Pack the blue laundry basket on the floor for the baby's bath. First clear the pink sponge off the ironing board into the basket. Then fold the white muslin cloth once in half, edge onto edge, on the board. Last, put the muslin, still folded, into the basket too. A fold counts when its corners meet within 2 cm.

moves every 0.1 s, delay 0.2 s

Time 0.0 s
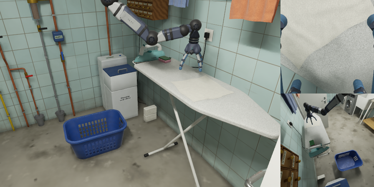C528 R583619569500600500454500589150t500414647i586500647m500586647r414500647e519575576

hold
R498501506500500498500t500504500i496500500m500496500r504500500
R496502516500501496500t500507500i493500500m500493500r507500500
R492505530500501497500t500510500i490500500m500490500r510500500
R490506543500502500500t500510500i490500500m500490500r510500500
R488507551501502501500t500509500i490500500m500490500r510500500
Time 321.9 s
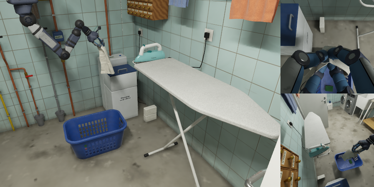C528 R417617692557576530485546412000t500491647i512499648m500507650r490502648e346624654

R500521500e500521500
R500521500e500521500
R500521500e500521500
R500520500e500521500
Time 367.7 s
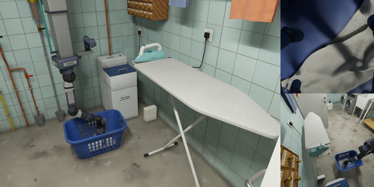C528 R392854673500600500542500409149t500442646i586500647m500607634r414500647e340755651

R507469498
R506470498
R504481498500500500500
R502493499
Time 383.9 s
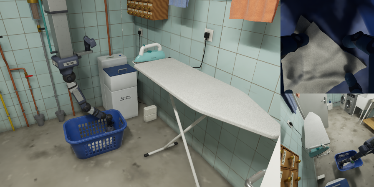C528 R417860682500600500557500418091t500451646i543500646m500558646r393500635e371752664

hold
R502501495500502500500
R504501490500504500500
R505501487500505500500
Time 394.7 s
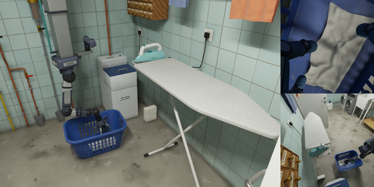C528 R396835674515599506508505400123t500467647i568500647m500607634r432500647e326753646

R461517485497498507500
R461517485497498507500
R463516487497498506500
R477510492498499504500
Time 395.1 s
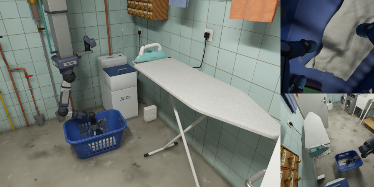C528 R379842668505600502511502401123t500467647i568500647m500607634r432500647e320750642

hold
hold
hold
hold
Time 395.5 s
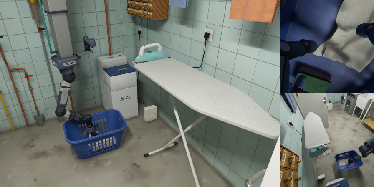C528 R371846665500600500512500401123t500467647i568500647m500607634r432500647e318749641

hold
R500500500t500506500i505500501m500490507r516500501
Ri516500496m500486508r514500501
Ri516500496m500485508r512500502
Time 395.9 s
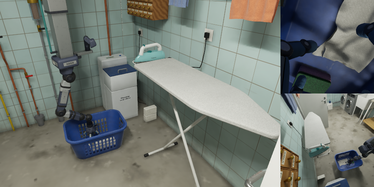C528 R371846665500600500512500401123t500467647i568500647m500607634r432500647e318749641

Ri515500495m500485507r510500502
Ri513500495m500485506r510500501
Rt500499500i510500497m500484506r511500501
Ri508500497m500484505r511500500
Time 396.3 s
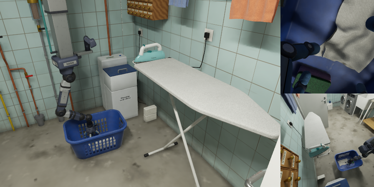C528 R371846665500600500512500401102t500473647i584500643m500591643r446500649e318749641

Ri506500498m500484504r511500500
Ri506500498m500484503r511500500
Ri505500498m500484502r511500499
Ri505500498m500484501r511500499
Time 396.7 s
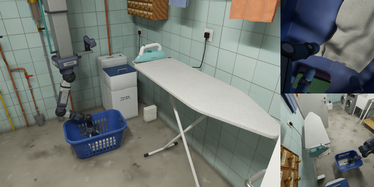C528 R371846665500600500512500401084t500472647i595500640m500572650r460500649e318749641

Ri505500498m500484500r511500498
R500501499500499500500i505500498m500484499r511500498
R500503496500498500500i505500498m500484499
R499504492500497500500i503500498m500484498
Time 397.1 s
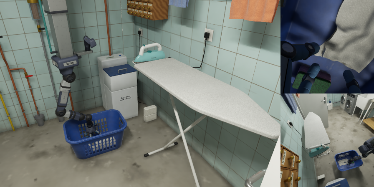C528 R371846665500600500512500401062t500472647i603500637m500550651r474500648e318749641

R499505490500497500500m500487497
R498505489500496500500i501500499m500491497
R499505490500496500500m500494497
R499505490500496500500m500496498
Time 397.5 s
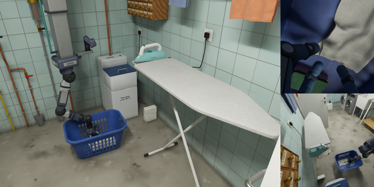C528 R370848661500600500517500401044t500472647i606500635m500532649r480500647e316749646

R499505489500496500500
R499504489499497500500
R500504490499497500500
R500505490500496500500
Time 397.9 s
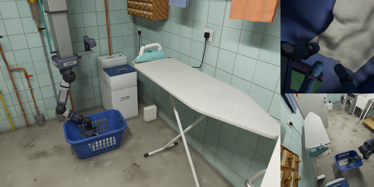C528 R370850657500600501522501403040t500472647i607500634m500528646r480500647e315749652

R499505490500496500500
R499505490500496500500
R499505489499497500500
R499505490499497500500
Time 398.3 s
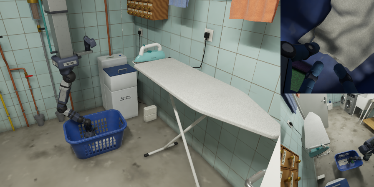C528 R369852653500600500528500404039t500472647i607500634m500528646r480500647e316750658

R499503494
R499501498500499500500
hold
hold
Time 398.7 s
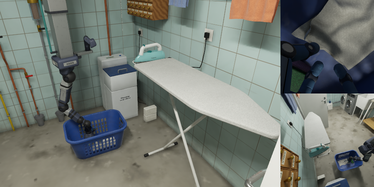C528 R369854650500600500531500405039t500472647i607500634m500528646r480500647e317750661

R500503499500501500500
R500507499500501501500
R501509500500501501500
R501509500500501501500
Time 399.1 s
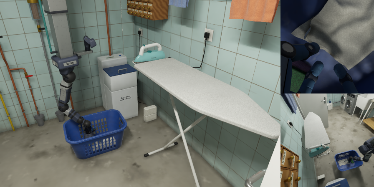C528 R369854649500600500531500405039t500472647i607500634m500528646r480500647e318750661

R500509499500501501500
R500509500501501502500
R501508500501502502500
R501508500
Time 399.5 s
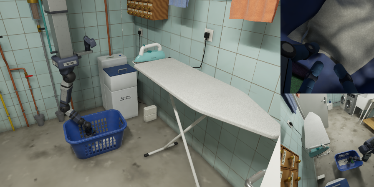C528 R369858649498600500529501404039t500472647i607500634m500528646r480500647e322752660

R500505499
hold
hold
hold
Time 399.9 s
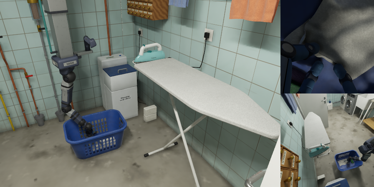C528 R369861649496600501528502404038t500472647i607500634m500527646r480500647e324752660

Rt500492500m500509501
hold
hold
hold
hold
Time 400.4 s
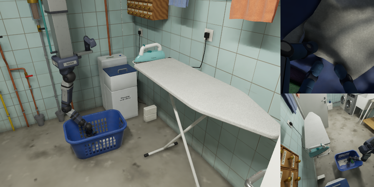C528 R369861649496600501528502404045t500468646i607500634m500529646r480500647e324752660

hold
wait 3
R500501500499500500500
R500501500498500499500
hold
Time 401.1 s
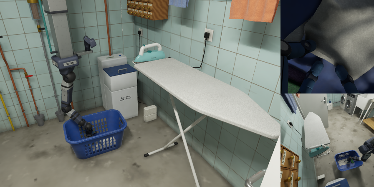C528 R369861649496600500528501404049t500466646i607500634m500531646r480500647e324752660

hold
hold
Rt500487500
hold
hold
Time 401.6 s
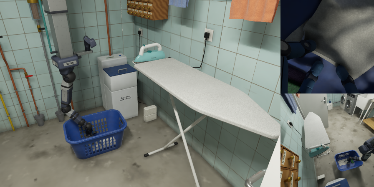C528 R369861649497600499528500404052t500465646i607500634m500533646r480500647e323752659

hold
Rt500498501
hold
hold
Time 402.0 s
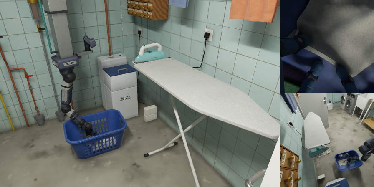C528 R370861649497600499528500404062t500455646i607500634m500533646r480500647e323752659

hold
hold
Rt500487500
hold
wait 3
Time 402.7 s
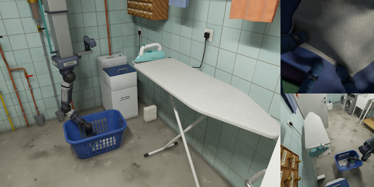C528 R370861649497600499528500404073t500444646i607500634m500533646r480500647e323752659

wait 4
R499494501500500499500
R499486501501500497500
R499483504501501497500
R499483509500503499500
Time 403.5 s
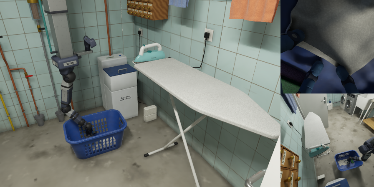C528 R370859649498600499528500404076t500442646i607500634m500535647r480500647e321751660

R499483516500506500500
R499482523500509500500
R498482529500511500500
R498484528500511500500
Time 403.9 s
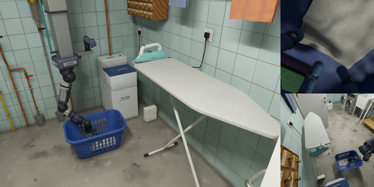C528 R369852653500600500523500403077t500442646i607500634m500535647r480500647e316749656

R499490518501507500500
hold
R499500503
hold
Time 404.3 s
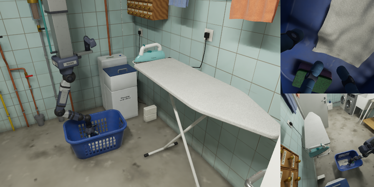C528 R369846663501600499510499400077t500442646i607500634m500535647r480500647e316748640

hold
hold
hold
Rt500493501i488500507m500514501r493500499
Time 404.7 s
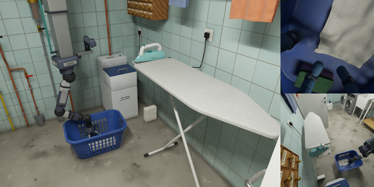C528 R368846664500600500509500400077t500442646i607500634m500535647r480500647e316748640

Rt500487500i486500509m500515502r487500503
Rt500480497i485500508m500515502r485500504
Rt500481496i487500506m500516500r485500503
Rt500485497m500516500r484500503
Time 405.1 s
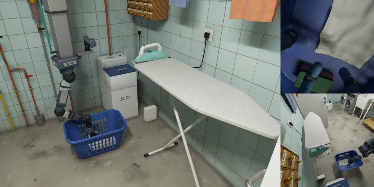C528 R368846664500600500509500400093t500435647i599500639m500545648r475500647e316748640

Rt500490498i492500503m500516499r484500502
Rt500492498i493500502m500516498r485500501
Rt500492498m500516497r487500499
Rt500493498i495500500m500516496r489500498
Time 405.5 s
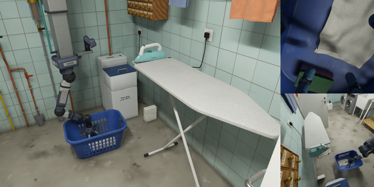C528 R368846664500600500509500400136t500413643i585500646m500565648r453500652e316748640

Rt500493498i496500500m500516495r489500498
Rt500494497i495500500m500515494r488500498
Rt500494497i495500500m500513495r488500498
R501500500500501500500t500494497m500510496r488500497
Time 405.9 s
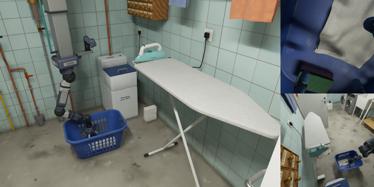C528 R368846664500600500509500400150t500404640i578500646m500585644r439500650e316748640

R504502499500503500500t500496498m500507498
R508504498500504500500t500496498m500506498
R510504498500505500500t500496498m500505498
R510504496500506500500t500496497m500506497
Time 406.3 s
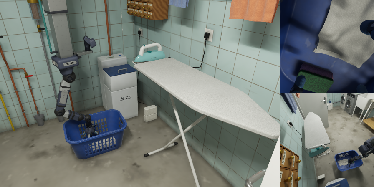C528 R370847663500600500507500400150t500399638i574500647m500597639r427500647e317749643

R509504495500506500500t500496497m500505497
R509504496499506500500m500505498
R509504497499506500500m500504498
R510504497500506500500
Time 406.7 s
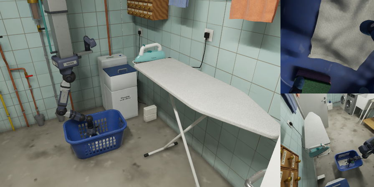C528 R373848662500600500499500400150t500394635i574500647m500603637r426500647e318750646

R510505497500506500500m500501499
R510505497500506500500
R510504496500506500500
R510504496500506500500
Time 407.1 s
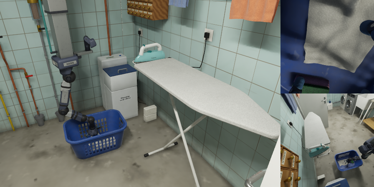C528 R378850660500600500489500401150t500393633i574500647m500607635r426500647e323752650

R509504497500506500500
R509504497500506500500
R510504497500505500500
R510504497500505500500
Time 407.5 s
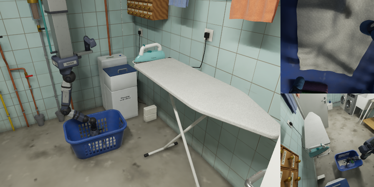C528 R381852659500600500481500402150t500393634i574500647m500607634r426500647e326753652

hold
hold
R499500499
hold
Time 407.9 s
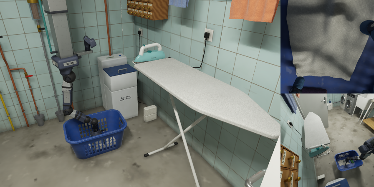C528 R385853658500600500475500403150t500393634i574500647m500607634r426500647e329754653

hold
R500504501
R499508501
R500509500
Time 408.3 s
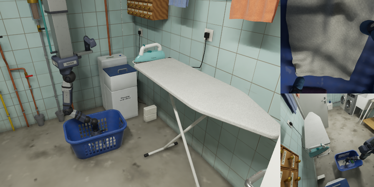C528 R385853658500600500475500403150t500393634i574500647m500607634r426500647e329754653

R501508499
R501508499
R501509500
R500509500
